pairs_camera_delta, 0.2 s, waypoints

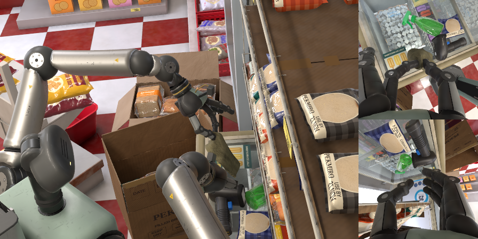R 105 167 1563, 32 24 92, -92 -15 36, 19, tips 0 -19 145, 23 17 147, 0 18 147, -23 17 147. L 100 35 1758, 59 77 23, -48 57 -67, 3, tips 0 15 147, 23 -90 139, 0 -5 143, -23 -104 128. Camera 2109, -11 -78 -61

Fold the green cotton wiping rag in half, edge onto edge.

R: position x=+0 y=+0 z=+0 rotation rx=+0.1 ry=+0.0 rz=-0.1 grip=+1 thumb thumb_x=+0 thumb_y=-1 thumb_z=+0 index index_x=+0 index_y=+0 index_z=+0 middle middle_x=+0 middle_y=+0 middle_z=+0 ring ring_x=+0 ring_y=+0 ring_z=+0 | L: position x=+4 y=+0 z=+0 rotation rx=-4.1 ry=+6.7 rz=-4.7 grip=-3 thumb thumb_x=+0 thumb_y=-5 thumb_z=-1 middle middle_x=+0 middle_y=+6 middle_z=-3 ring ring_x=+0 ring_y=+0 ring_z=+0
